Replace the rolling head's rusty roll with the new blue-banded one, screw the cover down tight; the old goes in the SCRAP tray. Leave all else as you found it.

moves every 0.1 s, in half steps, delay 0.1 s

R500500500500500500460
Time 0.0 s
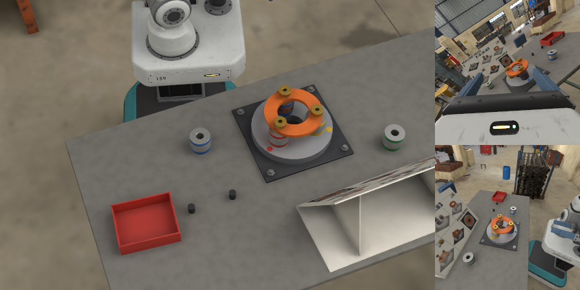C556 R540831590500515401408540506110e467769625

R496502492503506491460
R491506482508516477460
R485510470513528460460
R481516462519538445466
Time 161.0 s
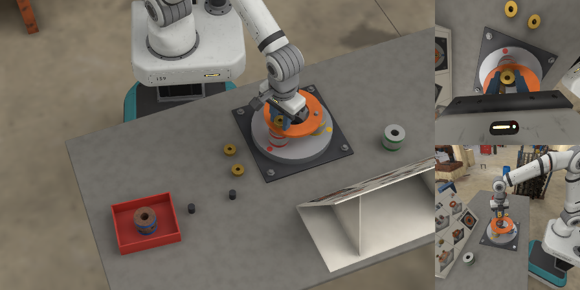C556 R531868513500600500443500582029e481779584

R499500502500614500500
R499500502500612500500
R499500502500612500500
R499500502501614498500
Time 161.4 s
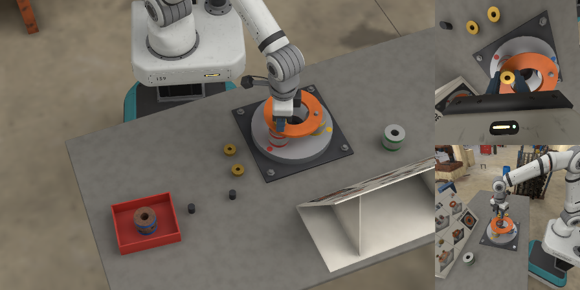C556 R531868513500600500523500597029e481779584

R499500502501614498500
R499500502500614500500
R499500502500614500500
R499500502500612500500
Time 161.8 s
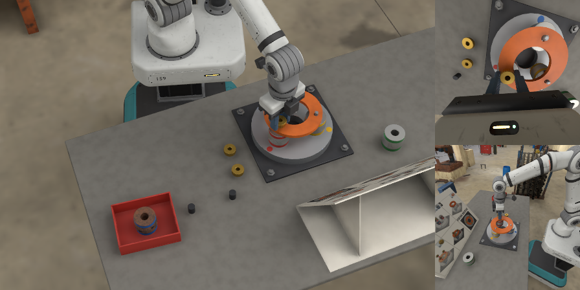C556 R531868513500600500588500547029e481779584

R499500502500612500500
R499500502500612500500
R499500502500612500500
R499500502501612498500
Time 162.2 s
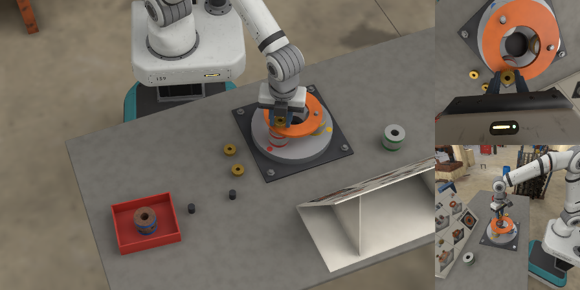C556 R531868513500600500594500466029e481779584

R499500502501612498500
R499500502500614500500
R499500502500614500500
R499500502499612497500
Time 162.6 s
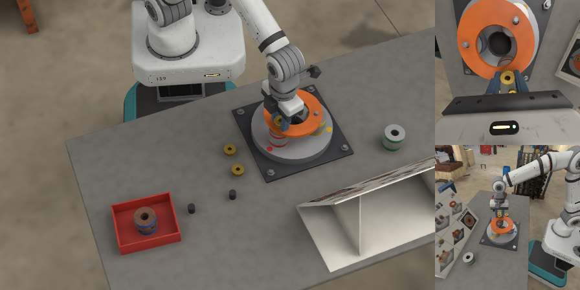C556 R531869513500600500538500407029e481779584

R499500502498612499500
R499500502500612500500
R499500502500604500500
R499500502500566500500
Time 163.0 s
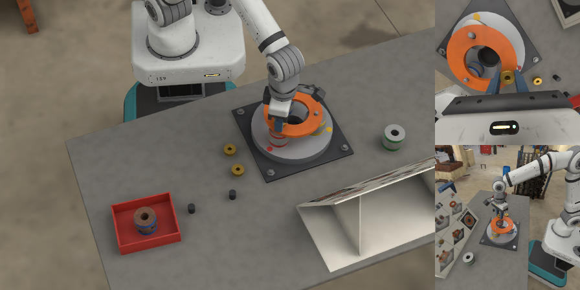C556 R531869513500600500459500409029e481779584

R499500502500526500500
hold
hold
R499500502500498500514
R499500502500498500509
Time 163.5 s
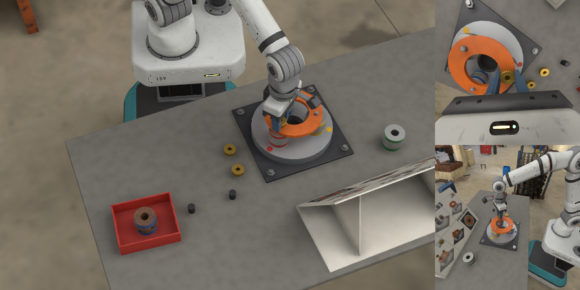C556 R531869513500600500449500414029e481779584

hold
hold
R500500500498492499500
R500500500500454500500
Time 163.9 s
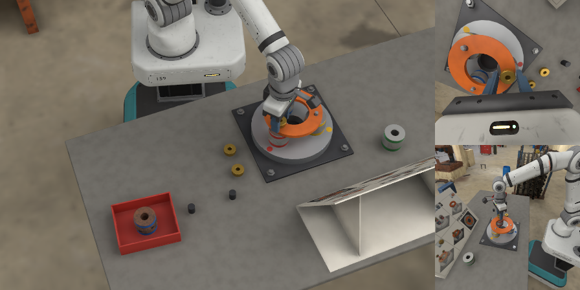C556 R531869513500600500451500413038e481779584

R500498500500412500500
R500500500500390500500
R500500500500388500500
R500500500500388500500
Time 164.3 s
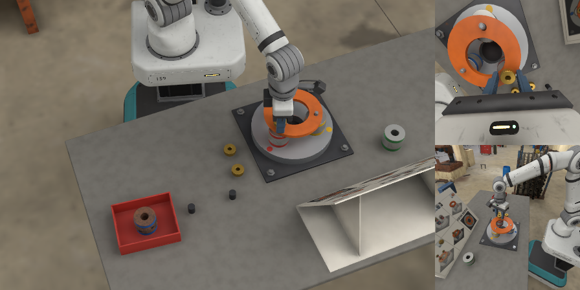C556 R531869513500600500521500402038e481779584

R500500500500388500500
R500498500500388500500
R500498500499386502500
R500500500499386502500
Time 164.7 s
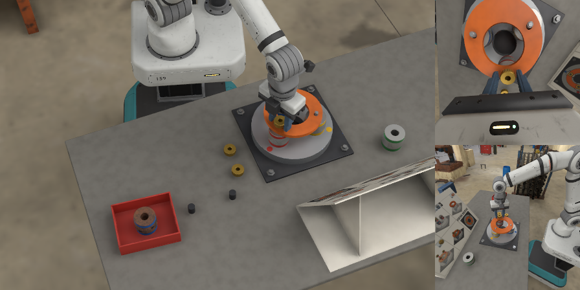C556 R531869513500600500592500460038e481779584

R500500500500388500500
R500500500500388500500
R500500500500388500500
R500500500499388502500
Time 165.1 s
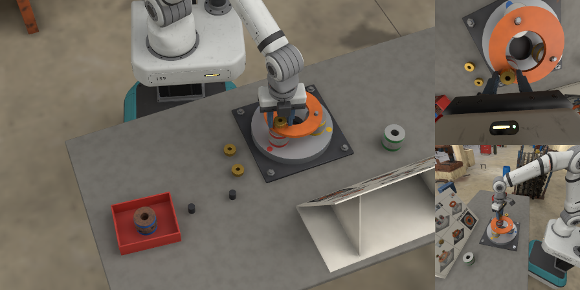C556 R531869513500600500595500532038e481779584

R500500500499388502500
R500500500500388500500
R500498500500388500500
R500498500499388502500
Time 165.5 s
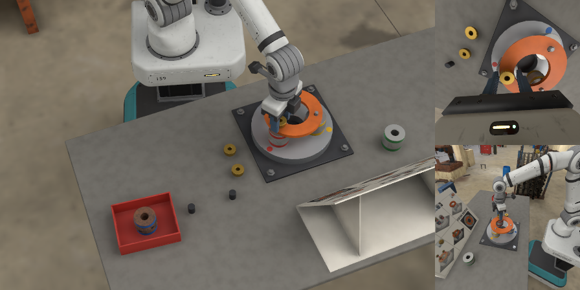C556 R531869513500600500540500592038e481779584

R500500500499388502500
R499500502500388500500
R499500502500388500500
R500498500500386500500
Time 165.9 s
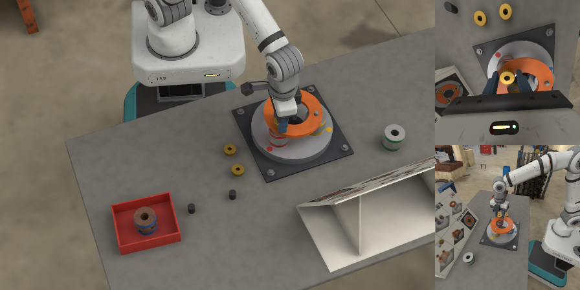C556 R531869513500600500459500591038e481779584

R500500500499386502500
R500500500499388502500
R500500500500396500500
R500500500500434500500
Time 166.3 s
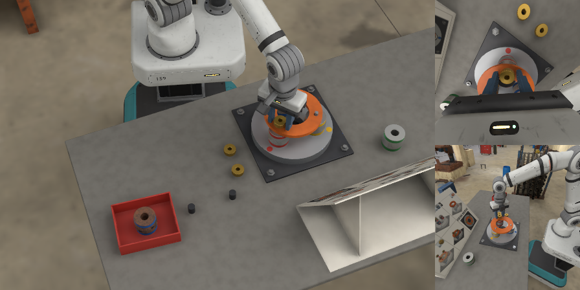C556 R531869513500600500404500526038e481779584

R500500500500476500500
hold
hold
R498500499500500500461
hold
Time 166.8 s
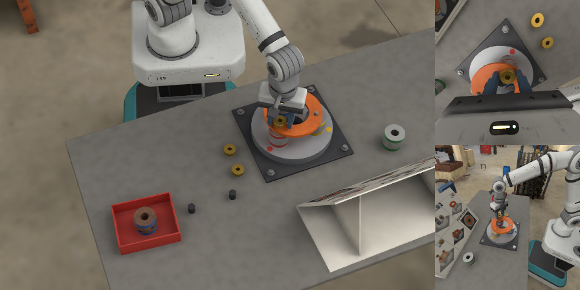C556 R531869513500600500402500522038e481779584

hold
hold
hold
hold
